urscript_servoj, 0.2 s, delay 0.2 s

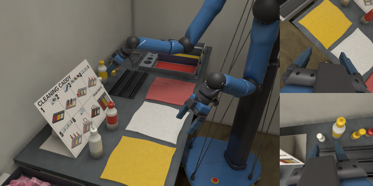R joints -8 24 82 -19 -73 30, 701 -199 964, 57 -23 -79, -37 -93 0, 51. L joints 30 -11 132 11 -92 -18, 417 358 979, 50 7 -86, 14 -99 0, 94. Torso joints 740. Base. Camera 726 1172 1708, -12 -82 -56, -99 14 0
servoj([-0.1412, 0.4256, 1.4243, -0.3262, -1.2715, 0.5280]) # right
rq_move(116) # right
servoj([0.5177, -0.1910, 2.2993, 0.1857, -1.6104, -0.3184]) # left
rq_move(0) # left
set_torso([0.740])
set_base([0.000, 0.000, 0.0000])

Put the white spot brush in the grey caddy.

servoj([-0.1452, 0.4261, 1.4245, -0.3297, -1.2731, 0.5309]) # right
servoj([0.5246, -0.1884, 2.2946, 0.1900, -1.6105, -0.3234]) # left
set_base([0.003, -0.025, 0.0572])
